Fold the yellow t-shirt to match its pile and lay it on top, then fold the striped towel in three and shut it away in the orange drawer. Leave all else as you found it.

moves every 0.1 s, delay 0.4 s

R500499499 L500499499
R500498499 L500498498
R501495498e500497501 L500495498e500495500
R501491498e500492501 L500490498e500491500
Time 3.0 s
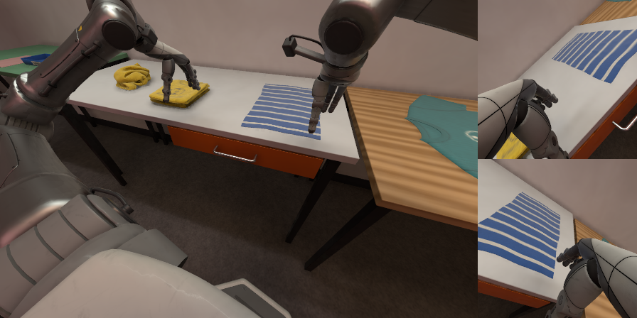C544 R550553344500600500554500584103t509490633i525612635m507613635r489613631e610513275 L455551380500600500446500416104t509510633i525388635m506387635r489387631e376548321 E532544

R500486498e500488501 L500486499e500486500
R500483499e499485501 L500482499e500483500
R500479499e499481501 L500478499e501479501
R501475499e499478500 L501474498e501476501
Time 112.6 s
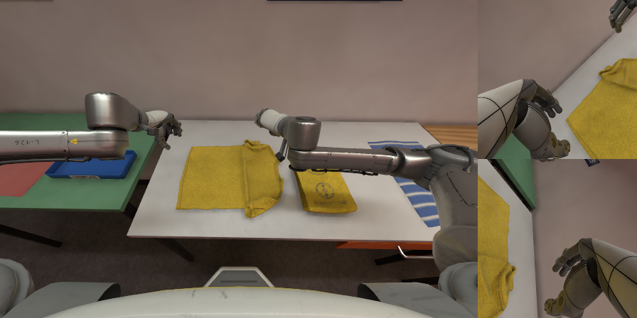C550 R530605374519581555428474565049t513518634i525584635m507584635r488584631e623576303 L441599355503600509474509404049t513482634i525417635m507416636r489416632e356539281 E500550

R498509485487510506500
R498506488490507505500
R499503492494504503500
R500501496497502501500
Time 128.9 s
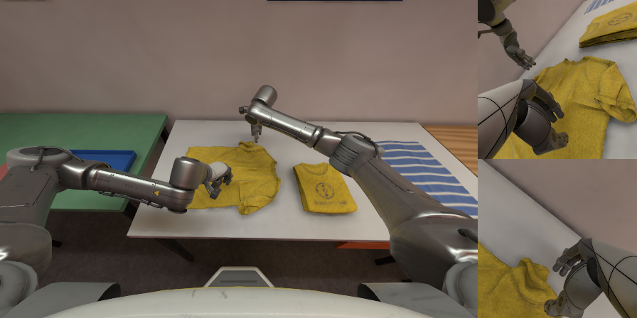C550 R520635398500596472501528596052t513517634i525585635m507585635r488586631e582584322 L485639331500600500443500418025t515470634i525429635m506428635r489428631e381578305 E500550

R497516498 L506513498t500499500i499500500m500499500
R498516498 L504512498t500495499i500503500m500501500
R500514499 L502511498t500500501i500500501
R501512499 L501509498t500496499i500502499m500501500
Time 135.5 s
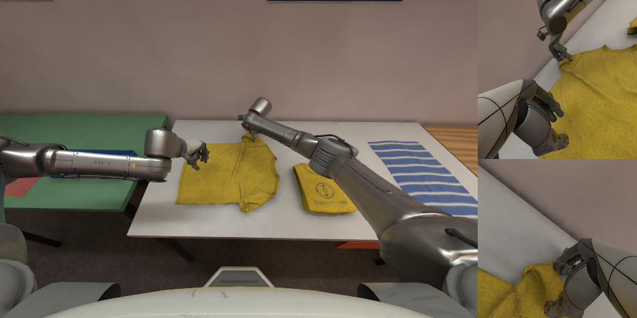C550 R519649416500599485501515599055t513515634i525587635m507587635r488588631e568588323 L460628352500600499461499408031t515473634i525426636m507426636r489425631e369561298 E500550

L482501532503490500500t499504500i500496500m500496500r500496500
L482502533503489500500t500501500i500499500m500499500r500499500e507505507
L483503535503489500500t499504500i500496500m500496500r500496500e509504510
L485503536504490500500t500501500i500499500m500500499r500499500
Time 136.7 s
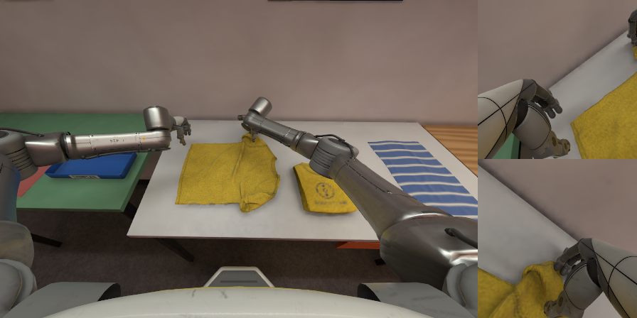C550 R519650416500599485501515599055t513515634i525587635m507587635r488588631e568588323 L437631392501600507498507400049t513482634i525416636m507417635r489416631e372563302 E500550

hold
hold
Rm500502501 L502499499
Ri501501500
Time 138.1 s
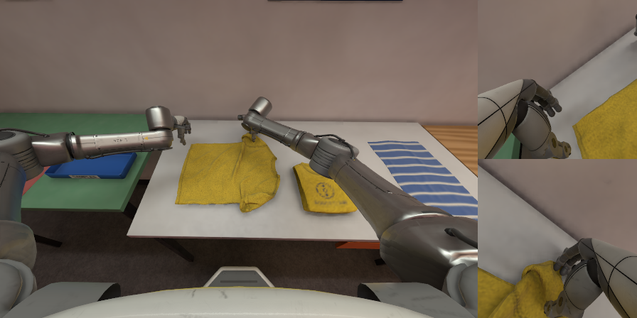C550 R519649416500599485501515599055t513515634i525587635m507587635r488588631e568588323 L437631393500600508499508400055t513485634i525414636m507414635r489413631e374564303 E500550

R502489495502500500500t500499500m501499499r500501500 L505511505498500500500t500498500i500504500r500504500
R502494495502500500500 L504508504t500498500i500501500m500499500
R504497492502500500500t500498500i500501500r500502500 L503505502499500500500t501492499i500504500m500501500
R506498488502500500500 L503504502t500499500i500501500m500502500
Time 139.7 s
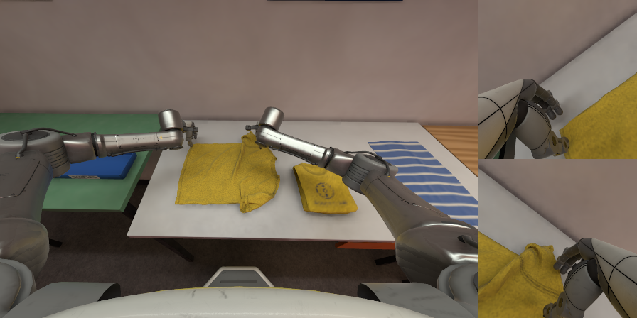C550 R527642397500600497500503600063t512511634i525591635m507591635r488591631e593594313 L441643399500600501499501400040t514477634i525421635m507421635r489420631e382569309 E500550

R502511484501500500500 L501505499
R501513486 L501507499
R502515489501500500500 L500508499
R501513494 L500508499
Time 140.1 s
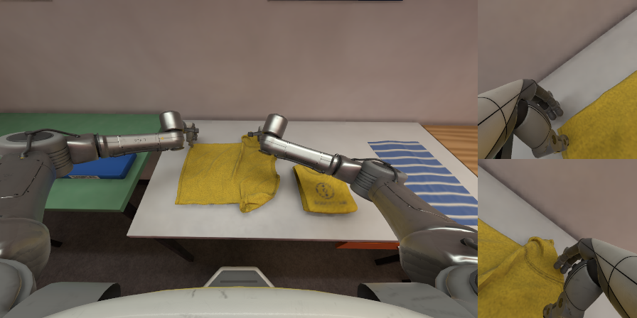C550 R528643390499600500500500600065t512510634i525591635m507591635r488592631e598597309 L441646399500600500499500400036t514475634i525423635m507422635r489420631e383570309 E500550

R500511497 L500507499
R500508499 L500506499
R500505499 L500504499
L501502499
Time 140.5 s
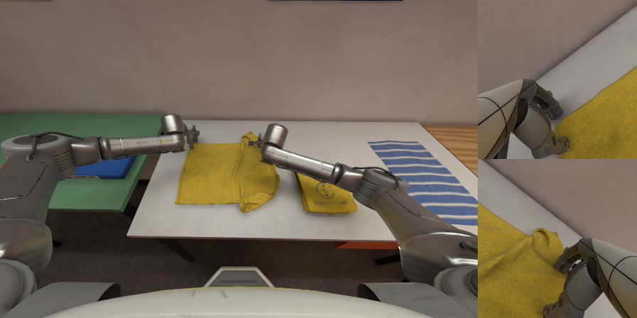C550 R529648386499600501500499600065t512510634i525591635m507591635r488592631e600601304 L441648400500600500499500400039t514477634i525422635m507422635r489420631e384572309 E500550

hold
Lt500501501
hold
L501501498t500498500i500503500m500502500r500503500
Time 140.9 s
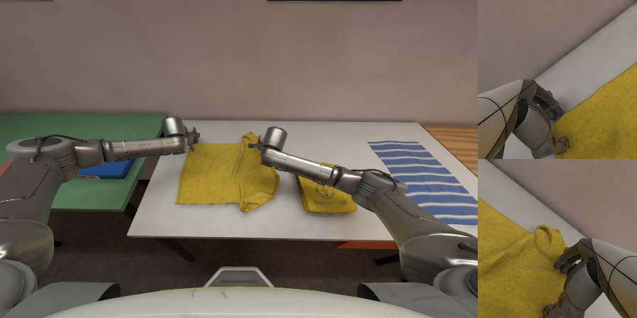C550 R529651386500600501500499600065t512510634i525591635m507591635r488592631e600603304 L441651400500600500499500400039t514477634i525422635m507422635r489420631e384574309 E500550

L501501497t500497500i500502500m500501500r500506500
Rt500500499i499501500 L500501496t501491498i500505499m500503499r500507500
Rm499501500 L500501495t500498500i500502500m500502500r500501500
L500501495t500497500i500504500m500504500r500502500
Rt500501500 L500500496m500504501r500503500
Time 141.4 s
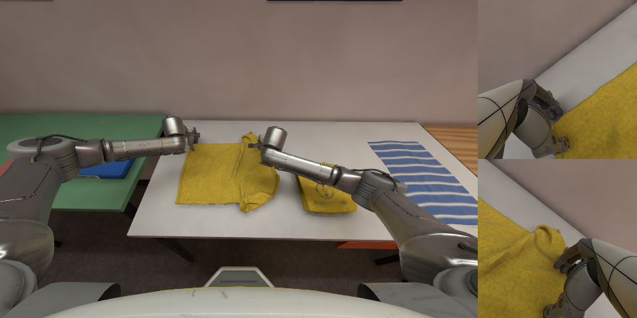C550 R529651386500600501500499600065t512510634i525591635m507591635r488592631e599603304 L441651400500600500499500400037t514476634i525423635m506423635r489422631e384574310 E500550

L500500496t500499501i500504500m500504500r500505500
Rm500501501 L501500496t500499501i500504500m500505500r500505500
Rt500502501i501500500 L501500495t500498501i500504500m500505500r500505500
Rm501501501 L500501495t500497500i500504500m500505500r500505500
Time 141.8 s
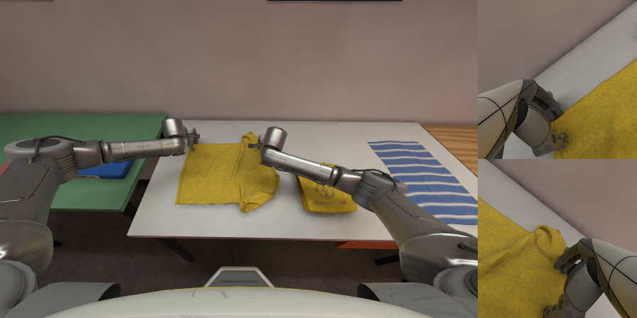C550 R529651386500600502500498600066t512509633i524592635m506592635r488592631e600603304 L441651398500600500499500400027t515470633i525427635m506426635r489426631e384574309 E500550

L500501495t501497500i500504500m500505500r500505500
R501504499 L500501496t500497500i500504500m500505500r500504500
L500500496i500504500m500505500r500505500
L500500496t500498501i500505500m500505500r500505500
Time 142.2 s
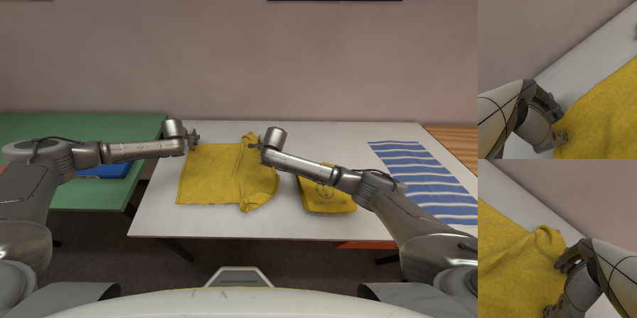C550 R529651386500600502500498600065t512510634i525592635m506592635r488592631e600603304 L441651397500600500499500400019t516467634i525432635m506432635r489433631e383574308 E500550

L500501496t500498501i500505500m500505500r500505500
Lt500498501i500505500m500505500r500505500
Lt500497500i500505500m500505500r500505500
Lt501496500i500506500m500506500r500506500
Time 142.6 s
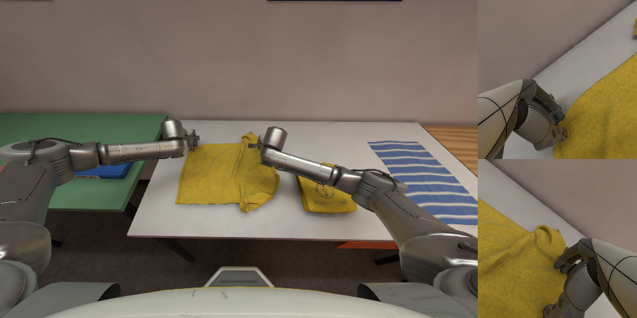C550 R529651386500600501500499600065t512510634i525592635m507592635r488592631e600603304 L441651395500600500499500400009t517462634i525436635m506438635r489438632e382575308 E500550

Lt501495500i500507499m500506499
L501501499t501496500i499508498m500506499
Lt501491498m500505498
Lt502483494i497511496m499508496
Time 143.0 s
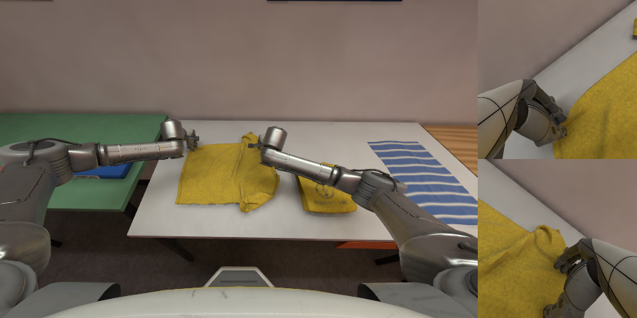C550 R529651386500600501500499600065t512510634i525592635m507592635r488592631e599603304 L441651395500600500499500400002t517459635i525440636m507443636r489445632e382575307 E500550

Rm500501500 Lt503475490i496515494m499510494
Ri499500500 Lt503475490
L500500500t503475491m499510495
L499499501t503476491
L499497501t503476491
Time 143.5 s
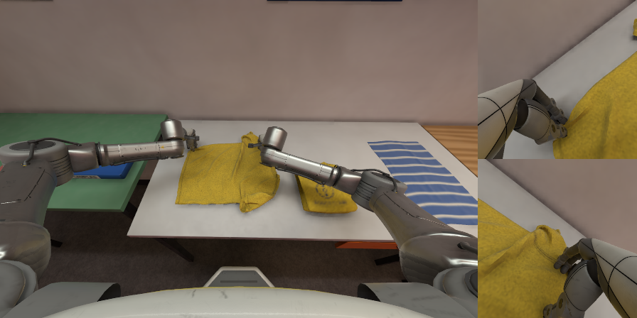C550 R529651386500600501500499600065t512510634i525592635m507592635r488592631e599603304 L441651395500600500499500400000t517460636i526443636m507444637r489448632e382575307 E500550

L498496501t503476491
Ri501500500 L498496502t503476491
Rt500502500 L497498502t503476491
L496499502t503476491
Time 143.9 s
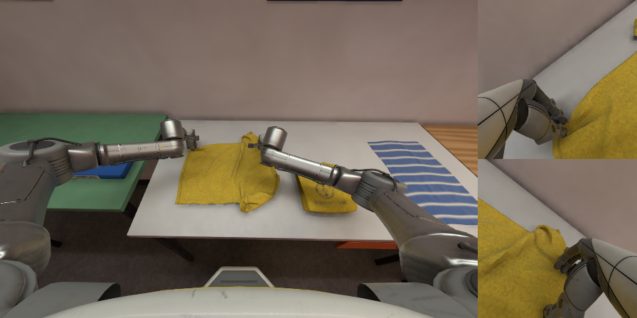C550 R529651386500600501500499600065t512510634i524592635m507592635r488592631e600603304 L441651395500600500499500400000t517459635i526444636m507444637r489448632e382574307 E500550

Rm500501501 L496499501t503476491
L496499501t503476491e501496502
L495499501t503476491
L494499502t503476491
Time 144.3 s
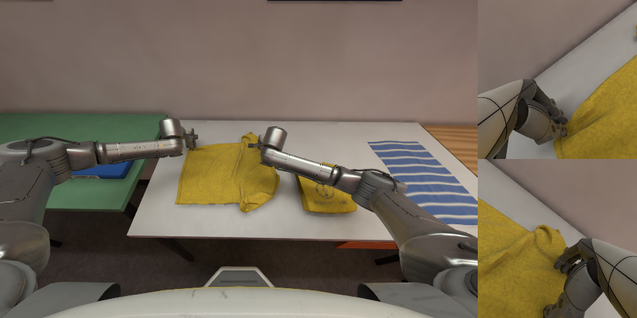C550 R529651386500600501500499600065t512510634i525592635m507592635r488592631e600603304 L440650396500600500499500400000t517459635i526444636m507444637r489448632e381574307 E500550

L494499501t503476491
L495499501t503476491
Rt500503500 L496499500t503476491
L497500500t503476491
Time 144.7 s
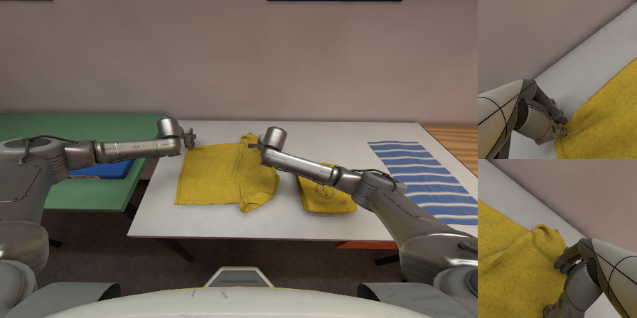C550 R529651386500600501500499600065t512510634i525592635m506592635r488592631e600603304 L438650397500600500499500400000t517459635i526444636m507444637r489448632e381572307 E500550

L498500500t503476491
Ri499500500 Lt503476491
Lt503476491
Lt503476491
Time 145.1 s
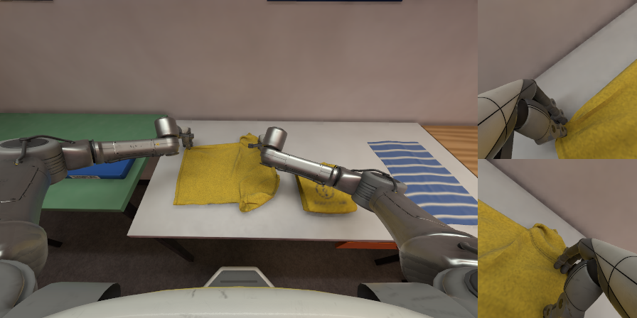C550 R529651386500600501500499600065t512510634i525592635m506592635r488592631e600603304 L435650397500600500499500400000t517459635i526444636m507444637r489448632e380572307 E500550

Lt503476491
Rm500501500 Lt503476491
Lt503476491
L500499500t503476491
Ri501500501 L498498500t503476491
L497498500t503476491
Rt500503501 L497498500t503476491
L496499500t503476491
L496498501t503476491
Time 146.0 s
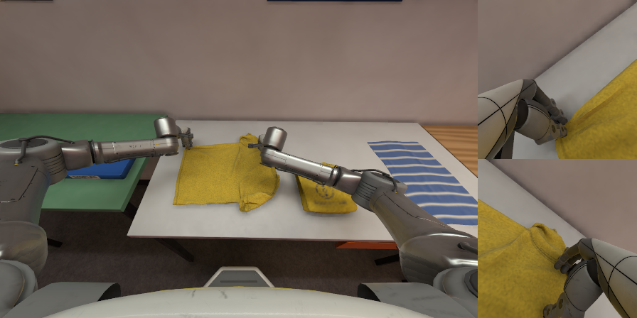C550 R529651386500600501500499600065t512510634i524592635m506592635r488592631e600603304 L435650397500600500499500400000t517459635i526444636m507444637r489448632e380572306 E500550

Rt500506499i500501499m500499500r500498500 L497499500t503476491
Rt501513499i499496500m500496500r500497500 L499499500t503476491
Rt501520497i499492499m500494499 Lt503476491
Rt501517498m500493499r500496500 Lt503476491
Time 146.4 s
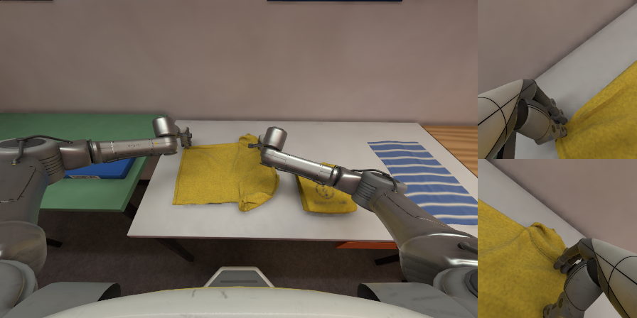C550 R529651386499600501500499600065t512510634i525592636m506592635r488592631e600603304 L434650398500600500499500400000t517459635i526444636m507444637r489448632e379572306 E500550

Rt500509499i500494499m500494500r500494500 Lt503476491
Rt499501501i500495500m500495501r500492500 Lt503476491
Rt499498501m500496501r500493500 Lt503476491
Rt499497501i500498500m500497500r500494500 Lt503476491
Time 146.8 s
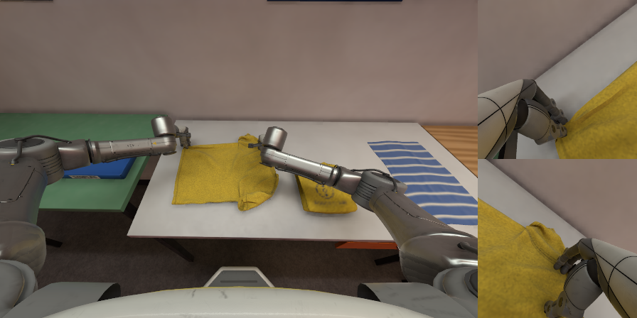C550 R529651386499600501500499600053t513519634i524589636m506589635r488589631e600603304 L433650398500600500499500400000t517459635i526444636m507444637r489448632e379571306 E500550

Ri500498500m500497500r500495500 Lt503476491
Ri500499500 Lt503476491
Lt503476491
R501502498 Lt503476491
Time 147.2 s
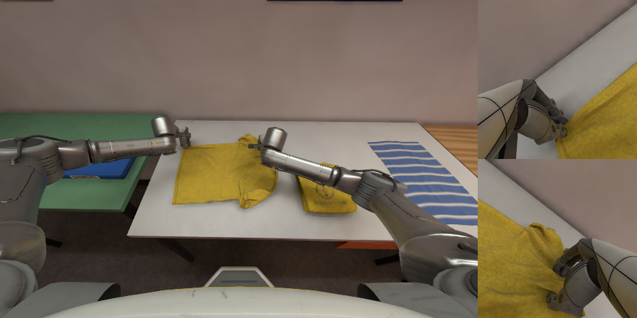C550 R529651386499600502500498600038t515528633i524583635m506582635r488581631e600603304 L433650398500600500499500400000t517459635i526444636m507444637r489448632e379571306 E500550

R501498498t499493501i500502500m500502500r500504500 Lt503476491
R501493499i501500500e501495504 Lt503476491
R501486500t498490500i500504500m500506500r500509500e502492506 Lt503476491
R500481502t499496500i500500501m500502500r500504500e500490508 Lt503476491
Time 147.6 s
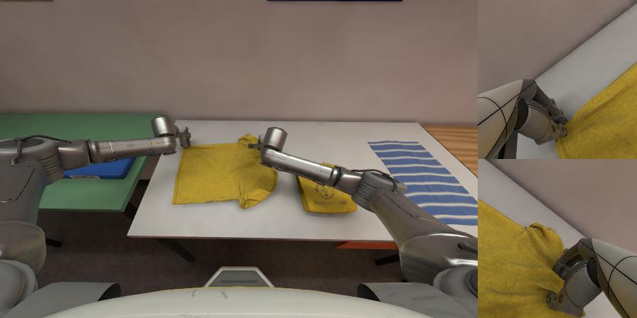C550 R529651386499600502500498600037t515528633i524582635m506580635r488576631e600603304 L433650398500600500499500400000t517459635i526444636m507444637r489448632e379571306 E500550

R498480505501500500500t499495500i500503500m500504500r500506500 Lt503476491
R497482511t500498500i500501500m500501500r500502500 Lt503476491
R495483519502500500500 Lt503476491
R493486525t500501500i500499500m500499500r500499500 Lt503476491
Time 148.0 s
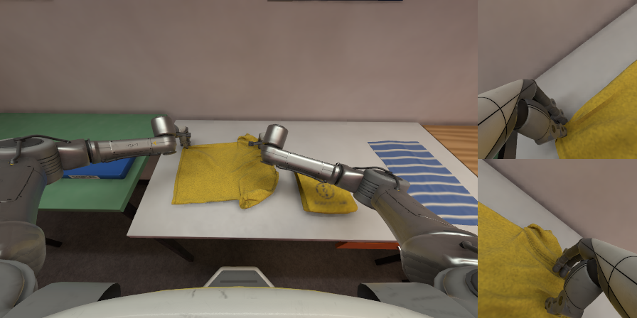C550 R529647385499600501500499600049t513519634i525584635m506584635r488583631e600601304 L433649398500600500499500400000t517459635i526444636m507444637r489448632e379571305 E500550

R492488528502500500500 L500499499t503476491
R492492528502500499500t500502500i500498500r500498500 Lt503476491
R494495527503500500500t500503500 Lt503476491
R494497526503500500500t500508499i500496499m500498500r500498500 Lt503476491
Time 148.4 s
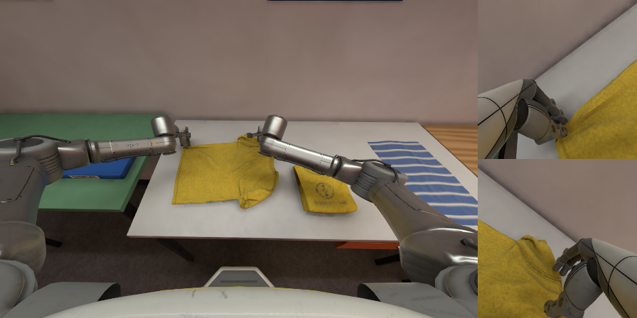C550 R527641392500600503500497600053t513516634i525585635m506585635r488586631e598597308 L433649398500600500499500400000t517459635i526444636m507444637r489448632e379571305 E500550

R495499526t500502500i500498500m500497500e480492512 Lt503476491
R494500525503500500500t500503500i500497500m500499500r500498500e479492512 Lt503476491
R495501523t500508499i500494500m500497500e480494509 Lt503476491
R496501519t500499500i500501500m500501500r500498500e481495508 Lt503476491
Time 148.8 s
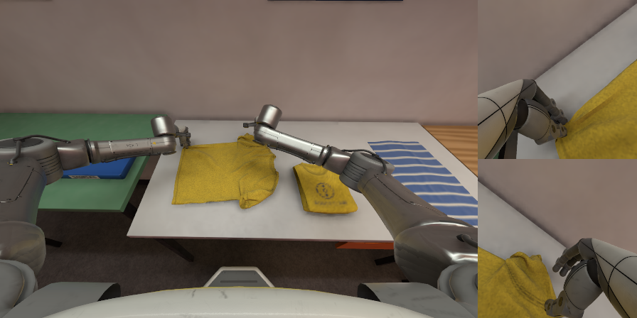C550 R524638404500600505500495600049t513519634i525583635m506585635r488584631e591594314 L433649398500600500499500400000t517459635i526444636m507444637r489448632e379571305 E500550

R497501514502500500500i500501500m500498500 Lt503476491
R499500509t499495501 Lt503476491
R500500504 Lt503476491
Lt503476491
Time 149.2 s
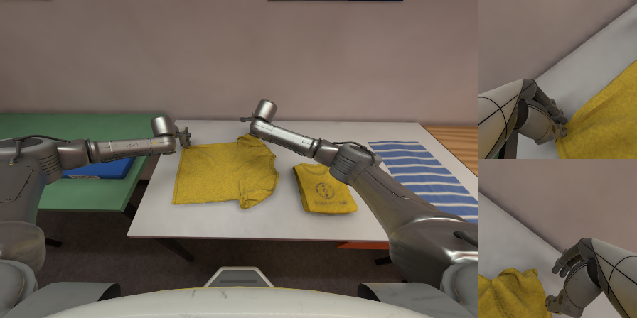C550 R522638415500600507500493600038t515526633i525578635m506582635r488582631e583591318 L433649398500600500499500400000t517459635i526444636m507444637r489448632e379571305 E500550

Lt503476491
Lt503476491
Lt503476491
Lt503476491
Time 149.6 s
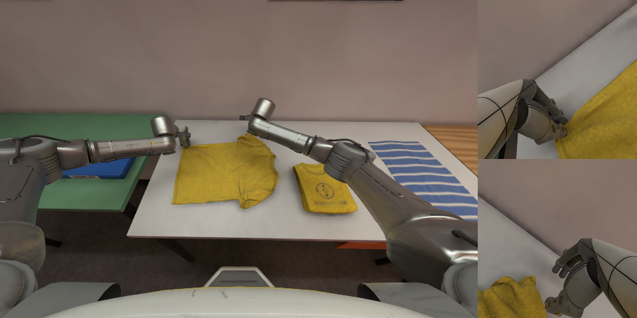C550 R521639418500600509500491600043t514521634i525580635m506580635r488581631e579589320 L433649397500600500499500400000t517459635i526444636m507444637r489448632e379571305 E500550

Lt503476491
R499500499 Lt503476491
R496501500499500500500 Lt503476491
R493502501498500500500 Lt503476491
R492503501497501501500t500501500i500499500m500499500r500499500 Lt503476491
R492504501497501501500t500505499i500498500 Lt503476491
R492506501497500500500t500501500i500499500r500498500 Lt503476491
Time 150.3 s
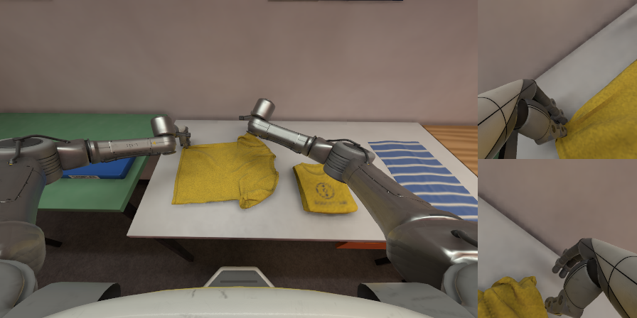C550 R520639419500600509500491600043t514521634i525580635m506580635r488581631e579590320 L432649398500600500499500400000t517459635i526444636m507444637r489448632e378571305 E500550

R493507501497500500500t500504499i500499500 Lt503476491
R494507500497500500500t500499500 Lt503476491
R497508500498500500500 Lt503476491
R499510499 Lt503476491
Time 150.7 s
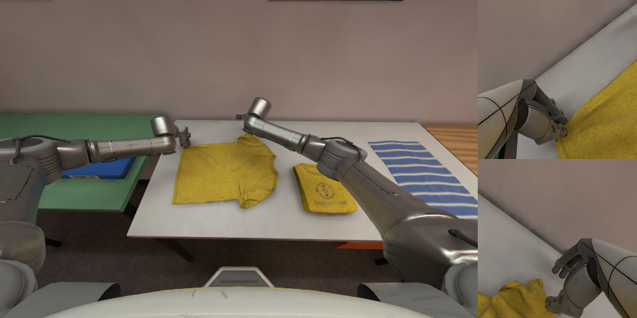C550 R517641420500600504501496600039t514523634i525579635m506580635r488580631e574589321 L433649398500600500499500400000t517459635i526444636m507444637r489448632e379571305 E500550

R500511499 Lt503476491
R500511499 Lt503476491
R500509498 Lt503476491
R501508498 Lt503476491
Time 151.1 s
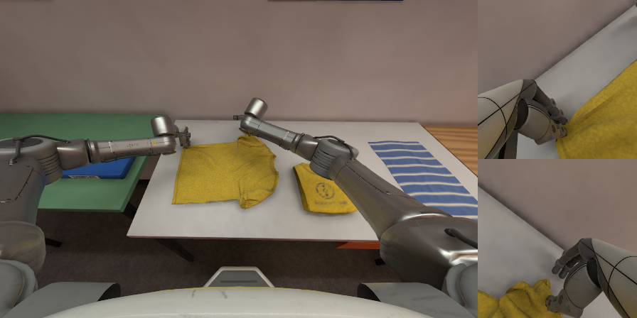C550 R514644420500600500501500600039t514524634i525579635m506579635r488579631e568589322 L433649397500600500499500400000t517459635i526444636m507444637r489448632e379571305 E500550

R501506499 Lt503476491
R501504499 Lt503476491
Lt503476491
Lt503476491
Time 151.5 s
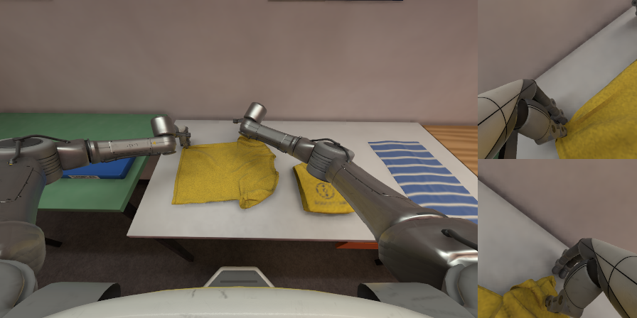C550 R514650420500600500501500600039t514523634i525579635m506579635r488579631e566591322 L433649397500600500499500400000t517459635i526444636m507444637r489448632e379571305 E500550

Lt503476491
Lt503476491
Ri500499500m500499500r500498500 Lt503476491
R501501497i500501500m500501500r500497500 Lt503476491
Rt500504500i500498500m500499500r500496500 Lt503476491
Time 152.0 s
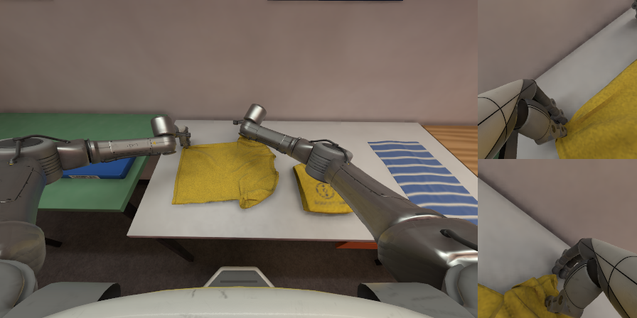C550 R514651420500600500501500600039t514523634i525579635m506579635r488579631e565591322 L433649398500600500499500400000t517459635i526444636m507444637r489448632e379571305 E500550

R502501496t500500501i500499500r500498500 Lt503476491
Rt500503500i500496500m500495500r500496500 Lt503476491
R501501496t500503500i500496500r500495500 Lt503476491
R501501496t501505500i500494500m500495500r500495500 Lt503476491
R501501496t500503500m500496500r500495500 Lt503476491
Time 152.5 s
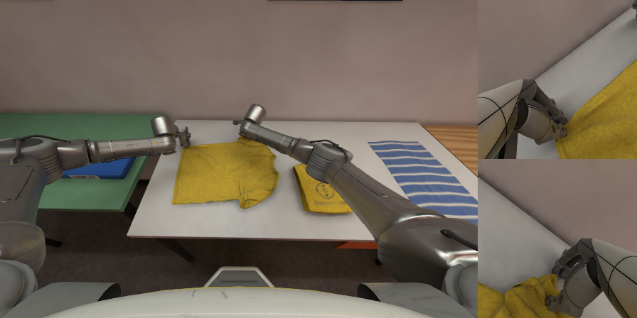C550 R514651420500600500501500600038t514524634i525578635m506579635r488576631e566591321 L433649398500600500499500400000t517459635i526444636m507444637r489448632e379571305 E500550

R501501496t501504500i500496500m500495500r500495500 Lt503476491
R501501496t501506500i500496500r500495500 Lt503476491
Rt501509500i500494500m500495500r500495500 Lt503476491
R501501497t501508500r500496500 Lt503476491
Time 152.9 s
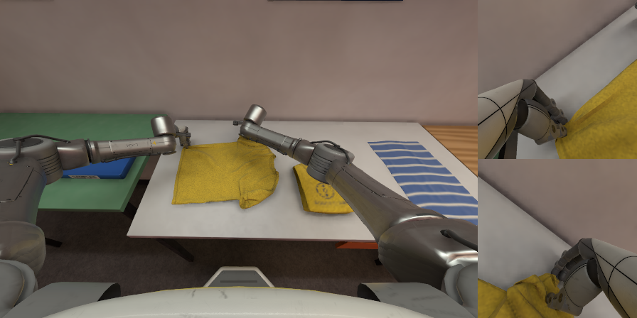C550 R514651419500600500501500600028t515528634i525572635m506574635r488570631e567592321 L433649398500600500499500400000t517459635i526444636m507444637r489448632e379571305 E500550

R501501496t500503500i500495500m500496500r500495500 Lt503476491
R501501496t500503500i500495500m500496500r500494500 Lt503476491
R501501497i500495500m500496500r500494500 Lt503476491
Rt500502501i500495500m500496500r500494500 Lt503476491
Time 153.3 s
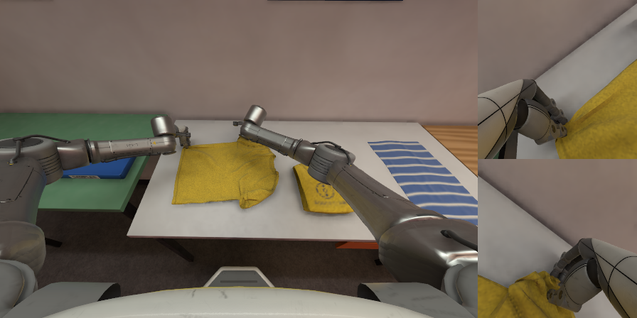C550 R514651418500600500501500600016t516535634i525567635m506568635r488564632e567592321 L433649398500600500499500400000t517459635i526444636m507444637r489448632e379571305 E500550

Rt500502501i500494500m500496501r500494500 Lt503476491
R501501498t500503500i500494499m500496500r500495500 Lt503476491
Rt501505500i500493499m500495500 Lt503476491
Rt501506500i499493499m500494499 Lt503476491
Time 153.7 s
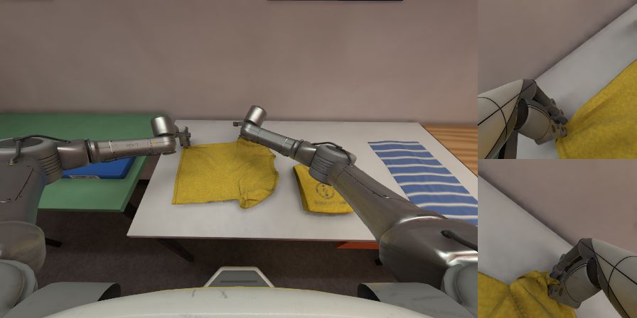C550 R514651417500600501501499600007t517539634i525562636m506564635r488557632e568593320 L433649398500600500499500400000t517459635i526444636m507444637r489448632e379571305 E500550

Rt500501500i499493499m500494500 Lt503476491
Ri499497499m500493499 Lt503476491
Rm500492499 Lt503476491
Rt501511498i498493498m500496498 Lt503476491
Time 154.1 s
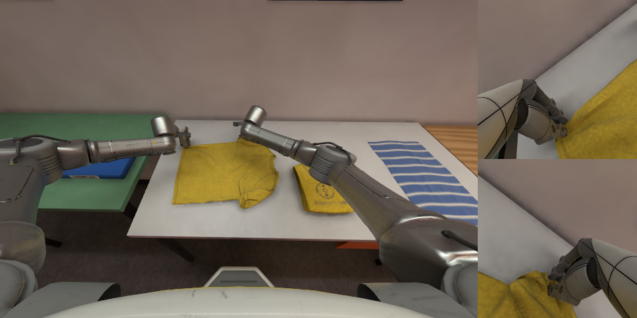C550 R514651417500600501501499600003t517540635i526558636m506560636r488552632e568593320 L433649398500600500499500400000t517459635i526444636m507444637r489448632e379571305 E500550

Rt502519494i497489496m500496496 Lt503476491
Rt503526491i496485494m499494495 Lt503476491
Rt503526490i496484494m499492495 Lt503476491
Rt503525491 Lt503476491
